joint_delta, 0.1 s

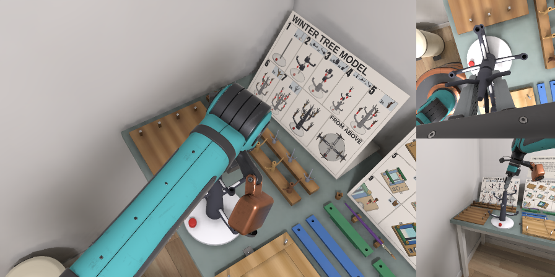R joints 37 -14 102 13 86 115, 471 -244 264, 21 11 -97, 47 -88 0, 21. Base. Camera 67 -217 925, 58 -1 -81, -2 -100 0

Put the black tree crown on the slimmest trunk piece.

R499500506500493499479 B500500500
